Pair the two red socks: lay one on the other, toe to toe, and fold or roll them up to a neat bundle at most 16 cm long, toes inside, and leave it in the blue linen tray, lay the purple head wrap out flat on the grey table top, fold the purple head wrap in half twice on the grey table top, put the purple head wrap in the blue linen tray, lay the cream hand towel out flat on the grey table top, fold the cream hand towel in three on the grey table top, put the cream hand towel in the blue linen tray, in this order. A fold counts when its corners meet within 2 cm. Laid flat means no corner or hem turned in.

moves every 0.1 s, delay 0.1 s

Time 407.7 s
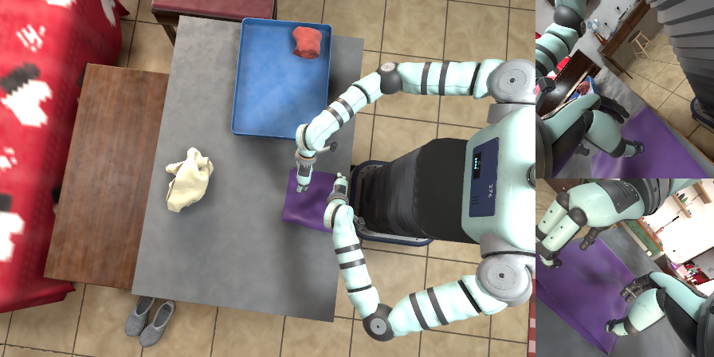C584 R524798284500600496480496402044t513511605i518568605m503567606e585750353 L553795278500600502480502402044t513489605i518432605m503432605e570741186

R501512498 L502512502
R501512498 L502512502
R502512499 L502513502
R502509500 L503509501
L502503501
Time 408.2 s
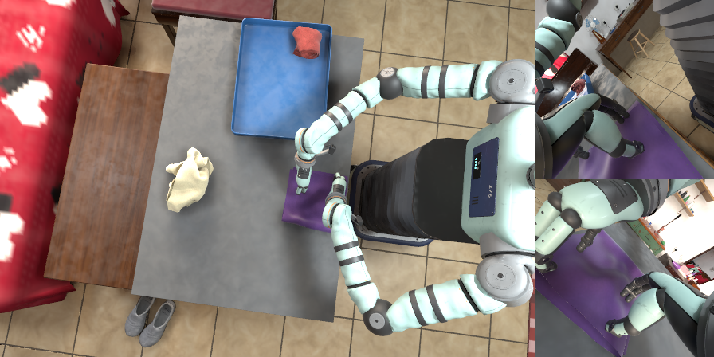C584 R524805283500600496480496402044t513511605i518568605m503567606e586753351 L553803279500600502480502402044t513489605i518432605m503432605e571745188

hold
R501498500
hold
R501499500 L501499500
R501500500 L501500500
R501501500 L501502500
R501502500 L501502500
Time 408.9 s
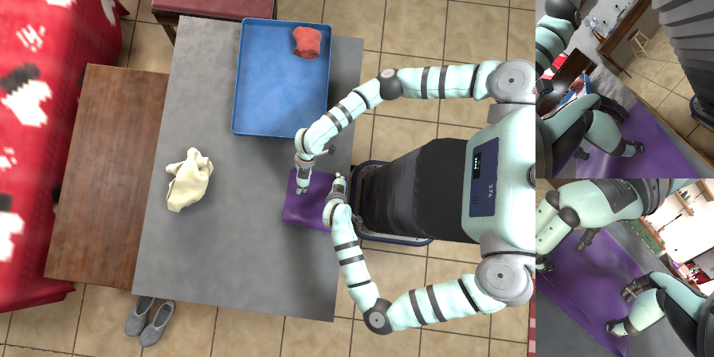C584 R524806283500600496480496402044t513511605i518568605m503567606e587753350 L554804279500600502480502402044t513489605i518432605m503432605e572746188

R501502500 L501502500
R501503501
R501502501t500501499
hold
hold
Rt501502500
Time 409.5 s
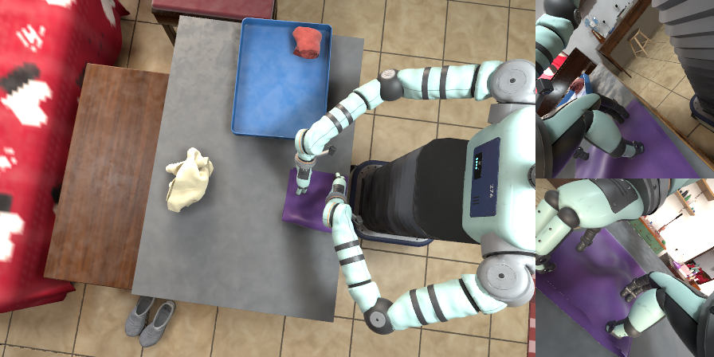C584 R524807283500600497480497402045t512510604i518568605m503567605e587753349 L554804279499600502480502402044t513489605i518432605m503432605e572746188

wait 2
Rt501506501i500495500m500495500 Lt500495500i500505500m500505500
hold
R501502500i500495500m500495500 Li500505500
Rt500505500i500495500m500495500 Lt500495500i500505500m500505500
Ri500495500m500495500 Lt500495500i500505500m500505500
R501502500i500495500m500494500 Li500505500
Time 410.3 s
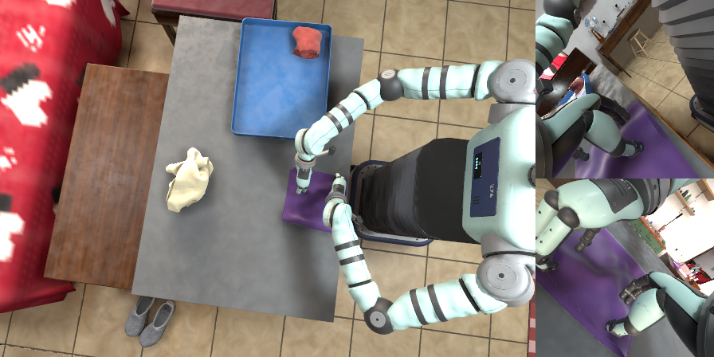C584 R524807283500600497480497402038t512511605i518562605m503562605e586753349 L554804279499600502480502402037t513487605i518437605m503437605e572746188

Rt501505500i500495500m500494500 Lt500495500i500505500m500505500
Rt501506500i500495500m500494500 Lt500494500i500505500m500505500
Ri500495500m500494500 Li500505500m500505500
R501501501t501507500i500494500m500494500 Lt500493499i500505500m500505500
Rt501507500i500494500m500494500 L501501500t500492499i500506500m500505500
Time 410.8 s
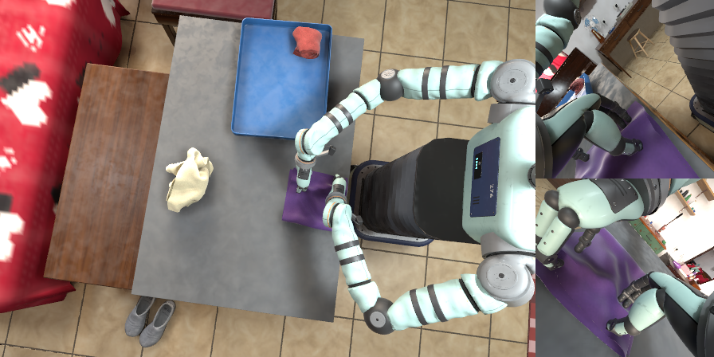C584 R524806283500600497480497402029t512513605i518554605m503553606e586753349 L554804279499600502480502402029t512485605i518443606m503444605e572746189

R500502500t501507500i500494500m500494500 Li500506500m500505500
Rt500508500i500494500m500494500 L501502499t500494500i500507500m500505500
R501502500t500504499i500494499m500494499 Lt501495500i500508499m500505500
Ri500494499m500494499 Lt501494500i500503499m500505500
R501501500i500494499m500494499 Lt501493500m500506500
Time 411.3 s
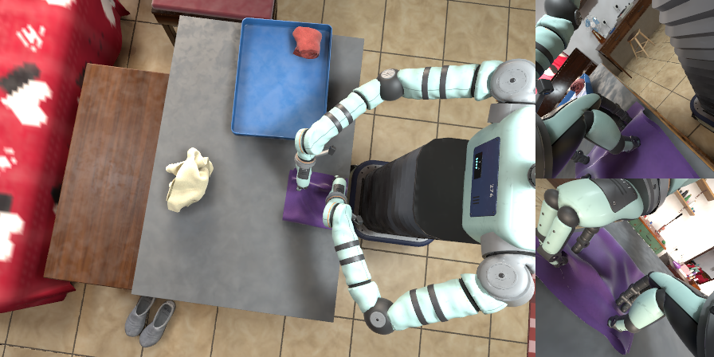C584 R524806283500600497480497402015t512518605i518546606m503545606e586753349 L554804280499600502480502402018t512480605i518448606m503451605e572746188

R501501500m500495500 Lt501498500m500506500
Ri500496499 Lm500506499
R501502500t500504500i500499500m501500500 L501502500t501493498i500503499m500502498
Rt501509499i500498499m500499499 L501501500t502488497i499506498m500502498
Rt501514498i499496498m500497498 Lt502484496i499508498m501503498
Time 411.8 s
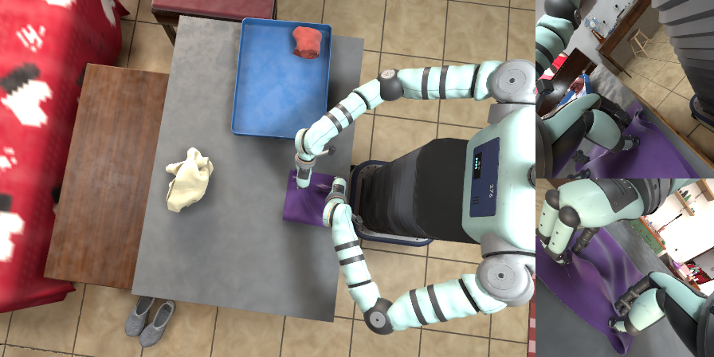C584 R524807283500600497480497402010t512517604i518540605m503539605e587753349 L554804279499600502480502402013t512478605i518450605m503456606e572746188

Rt501516497i499494497m500496498
Rt501514497
Ri500495498m501496498 Li500503499m500503499
Lt501492498i500503499m500504499
hold
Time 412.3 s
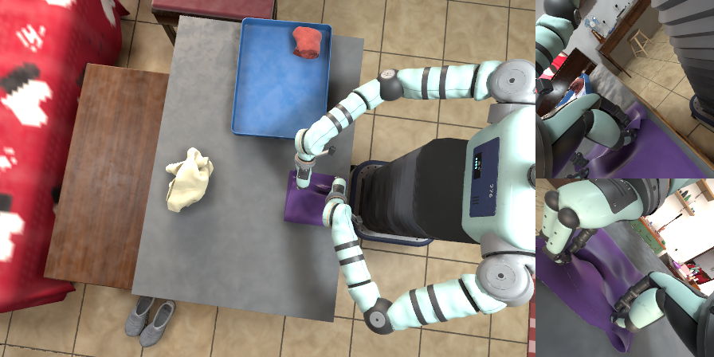C584 R524807283500600496480496402002t513524604i517538604m503538605e587753349 L554804279499600502480502402001t513470603i517456604m504457605e572746188

Lt501491498
Rt501510497 Lt501491497i500504499m500504498
Lm500505498
Lt501490497
Li500504498
hold
Rt500509498i499497499m500498499 Lt501491497i500503498m500504498
Rt500501499i500508502m499508501 Lt500500499i500494501m500494500
Rt499491501i501524504m499523503 Lt500513501i500482502m500482501
Rt499486501i500526502m500526502 Lt500519501i500479502m500478501
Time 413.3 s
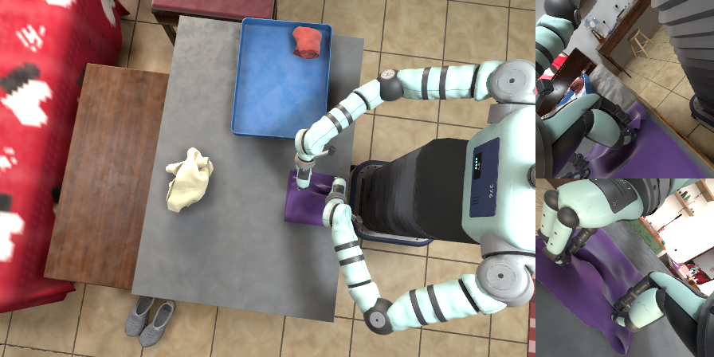C584 R524807282500600496480496402003t513525604i518539604m504541605e587753349 L554804279499600502480502402003t513470603i518454604m503455605e572746188

Rt500484501i499526500m500520500 Lt500520501i500478501m500481500
Rt500486500i499524497m500518498 Lt500517500i500483499m500483499
Rt500489500i499521495m500513498 Lt500513499i500487499m500487499
Ri499514495m500506499 Li500491499
Rt500492500i501500500m500499500 Li500496499
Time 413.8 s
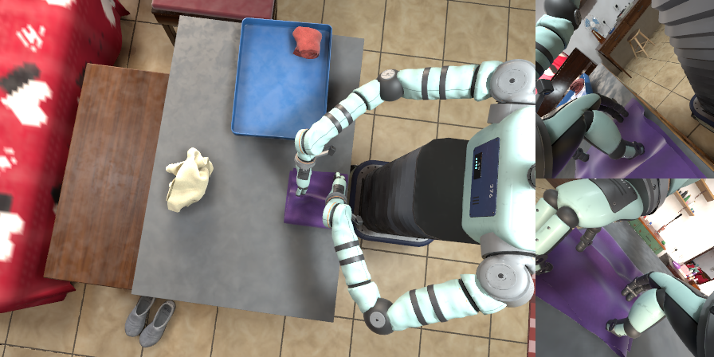C584 R524807282500600496480496402049t513511604i517573603m503571604e587753349 L554804279500600502480502402051t513491604i518428605m503428605e572746188

Ri501494503m500496501 Lt500498500i500501500
Rt500503500m500500501 Lt501490500i500507500m500503500
Rt500510500i500493501m500501500 Lt501485500i500510501m500505501
Rt501515499i500492500m500499500 Lt501485499i500509500m500506500
Rt501515499 Li500507500m500505500
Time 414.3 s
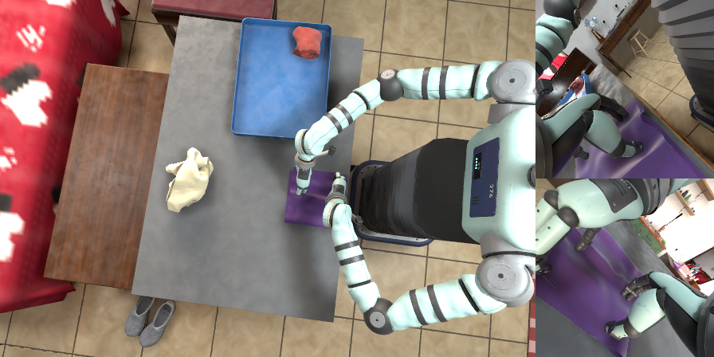C584 R524807283500600497480497402046t512511604i518568605m503570605e587753349 L554804279499600502480502402041t513485604i518432605m503429605e572746188

R501502501m500497500 Lm500504500
Rt500506500i500498500m500497500 Lt500498500m500503500
Rt500502500 Lt500501500m500503500
Rm500498500 Lt500502501
Rt500501500 Li500500501
Rt500500501 Lt500502501
R501502500i500501500
Rt500499500 Lm500501501
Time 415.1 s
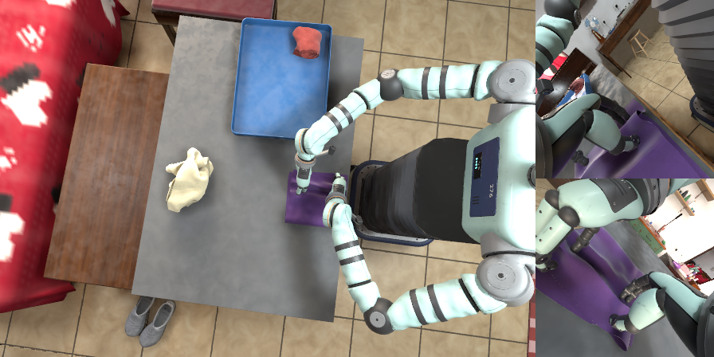C584 R524807283500600497480497402031t513520604i518562605m504566605e587753350 L554804279500600502480502402030t513478604i518437606m503435605e572746188

Rm500499500
hold
Lm500501500
hold
Rt500500501
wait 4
R501501501
hold
R501502500
hold
hold
hold
